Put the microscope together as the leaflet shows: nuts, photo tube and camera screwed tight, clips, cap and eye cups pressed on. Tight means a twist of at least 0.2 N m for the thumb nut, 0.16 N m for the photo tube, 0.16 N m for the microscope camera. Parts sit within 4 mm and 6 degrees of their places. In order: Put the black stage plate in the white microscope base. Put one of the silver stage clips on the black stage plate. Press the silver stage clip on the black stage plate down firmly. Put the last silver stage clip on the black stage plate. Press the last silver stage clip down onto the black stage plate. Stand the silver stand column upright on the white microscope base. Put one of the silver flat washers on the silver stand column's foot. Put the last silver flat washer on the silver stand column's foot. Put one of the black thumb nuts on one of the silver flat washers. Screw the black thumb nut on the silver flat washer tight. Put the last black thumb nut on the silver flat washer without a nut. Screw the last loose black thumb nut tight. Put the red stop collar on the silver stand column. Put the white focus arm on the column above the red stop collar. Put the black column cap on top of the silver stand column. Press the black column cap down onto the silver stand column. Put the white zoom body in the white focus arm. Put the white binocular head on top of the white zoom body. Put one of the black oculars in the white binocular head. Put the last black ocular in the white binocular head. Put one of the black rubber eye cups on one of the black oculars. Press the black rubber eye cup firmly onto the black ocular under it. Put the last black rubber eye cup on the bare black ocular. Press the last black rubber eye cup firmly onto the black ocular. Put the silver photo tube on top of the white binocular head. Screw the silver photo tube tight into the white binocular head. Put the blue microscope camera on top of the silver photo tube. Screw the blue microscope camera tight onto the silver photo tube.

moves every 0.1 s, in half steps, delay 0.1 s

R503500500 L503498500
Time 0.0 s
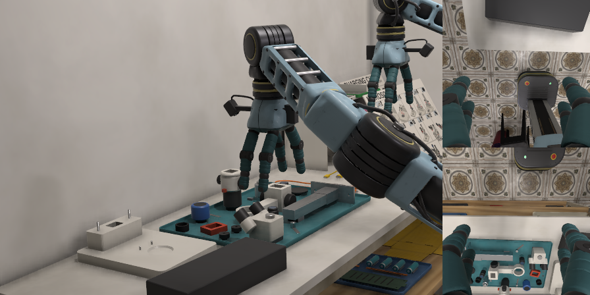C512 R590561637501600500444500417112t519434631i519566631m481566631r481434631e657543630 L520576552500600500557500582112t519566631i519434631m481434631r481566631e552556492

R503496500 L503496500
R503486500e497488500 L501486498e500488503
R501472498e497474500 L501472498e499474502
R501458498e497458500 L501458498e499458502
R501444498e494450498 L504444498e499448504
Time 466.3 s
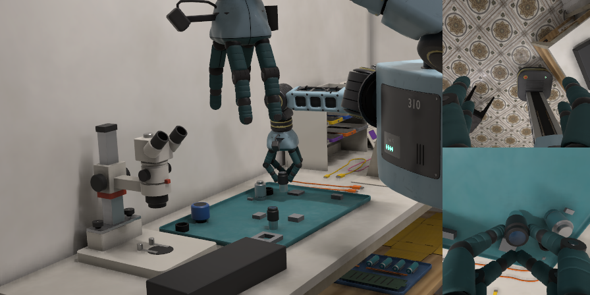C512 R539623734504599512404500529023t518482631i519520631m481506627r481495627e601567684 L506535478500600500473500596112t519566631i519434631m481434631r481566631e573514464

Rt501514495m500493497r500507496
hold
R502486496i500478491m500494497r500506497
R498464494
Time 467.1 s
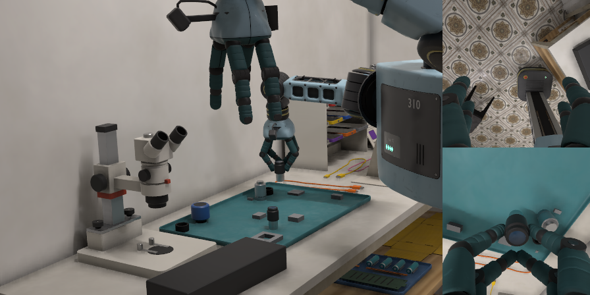C512 R536613731504599514403501525023t519482631i519520631m481506627r481494627e601565684 L506535479500600500473500596112t519566631i519434631m481434631r481566631e573514464

R412414414522438486500e454472519
R402420404528424483500e449458520
R397430398533414484500e448454518
R399438394537408489500
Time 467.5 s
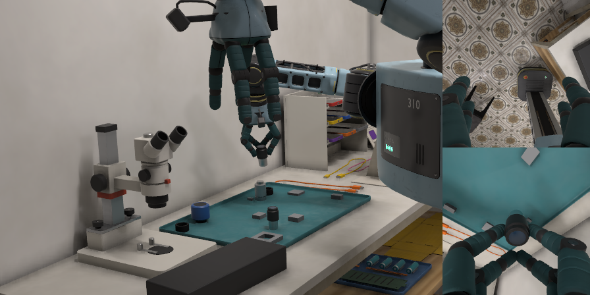C512 R521599717505595529401508490023t519482631i519520631m481506627r481494627e594559687 L506535479500600500473500596112t519566631i519434631m481434631r481566631e573514464

R400446393539404495500
R402448391540402499500
R403446393541402506500
R405442392539404510500t499513496e467496506
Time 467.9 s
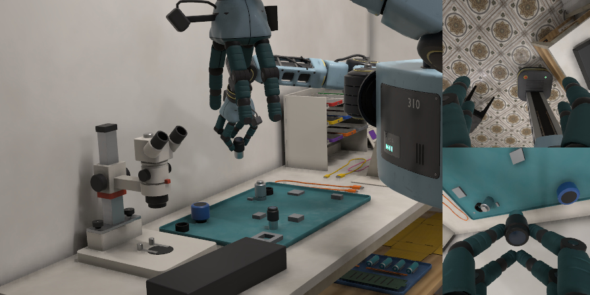C512 R503589700487586549421520442023t519482631i519520631m481506627r481494627e586554689 L506535478500600500473500596112t519566631i519434631m481434631r481566631e573514464

R408436389535408516500e465504504
R411430384530412519500
R417426382524420521500
R427426382520430522500m500495498r500505498
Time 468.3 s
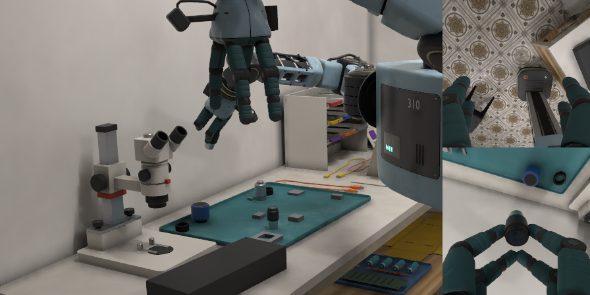C512 R487579682454574549457530415023t518481631i519520631m481506627r481494627e580553690 L506535478500600500473500596112t519566631i519434631m481434631r481566631e573514464

R436424380515446519500t500512496i501479492
R442420378i501479492m500496498
R451414376503484508500i501480492r500504498
R460410371i501480492
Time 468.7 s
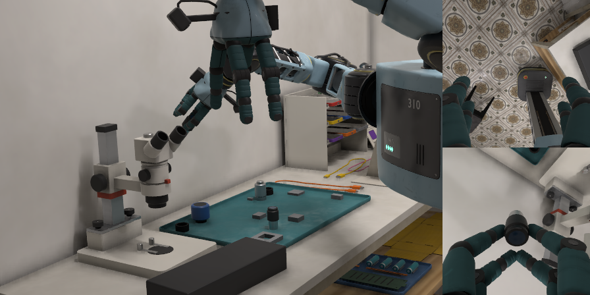C512 R475566662435565539480535408023t518481631i519520631m481506627r481494627e569552690 L506535479500600500473500596112t519566631i519434631m481434631r481566631e573514464

R473412366
R484418363e349468425
R494436360e366456414
R503456352e392432412
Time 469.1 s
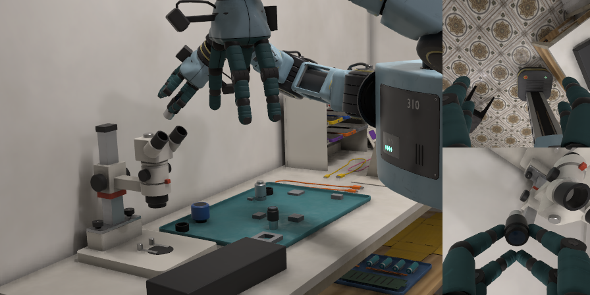C512 R470552639434565538481534408023t518481631i519520631m481506627r481494627e543549682 L506535478500600500473500596112t519566631i519434631m481434631r481566631e573514464

R512488360e420428418
R520518377e444436429
R521538407e464456447
R515544438e478472466
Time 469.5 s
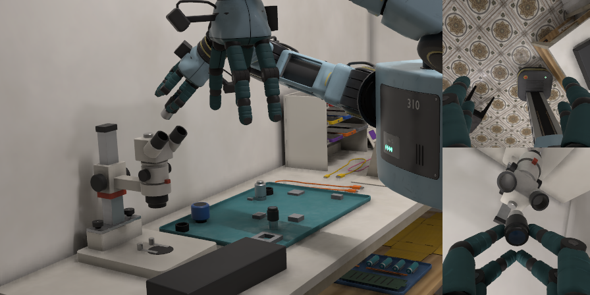C512 R471551617433564539480535408023t518481631i519520631m481506627r481494627e527538668 L506535478500600500473500596112t519566631i519434631m481434631r481566631e573514464

R506534465e490482480
R503520485
hold
Rt500508498i500485495m500501500r500499500
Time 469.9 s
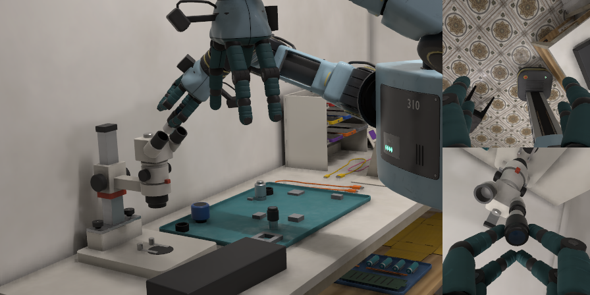C512 R472556610433564538481535408023t518481631i519520631m481506627r481494627e524534664 L506535478500600500473500596112t519566631i519434631m481434631r481566631e573514464

Rt501505499i500490497m500505502r500495502
hold
hold
Rt500507498r500499500
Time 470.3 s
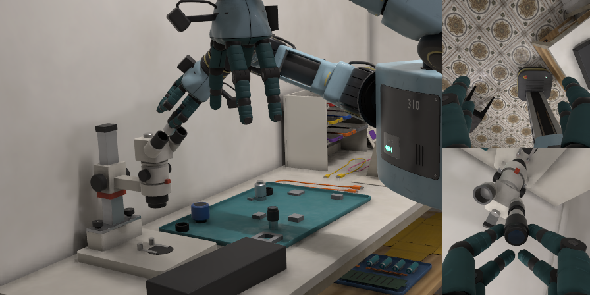C512 R472556610433564538481535408024t519480631i519520631m481510628r481490629e524534664 L506535478500600500473500596112t519566631i519434631m481434631r481566631e573514464

R501498502
Ri500489497
hold
Rm500499500
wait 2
R497506502504502502500
R490512503507504505500e495496494
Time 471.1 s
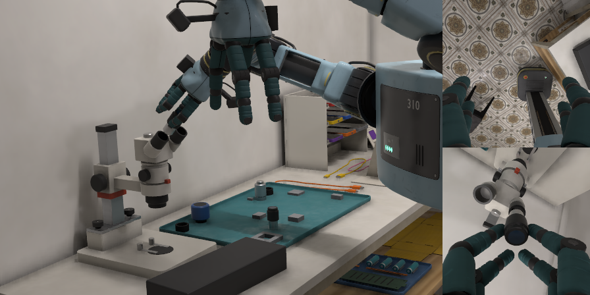C512 R472556611433564538481535408024t519481631i519520631m481510629r481490628e525534664 L506535478500600500473500596112t519566631i519434631m481434631r481566631e573514464

R491512502
hold
Ri501489496m500501500
Ri501489496
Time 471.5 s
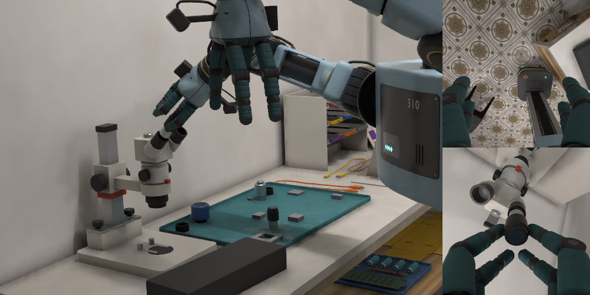C512 R471558611433562541479537410024t519481631i519520631m481510629r481490628e524534663 L506535478500600500473500596112t519566631i519434631m481434631r481566631e573514464

Ri501489496
Ri501489497
R500500500
R497502502
R495504504e504492502
R495506504500500503500e506490501
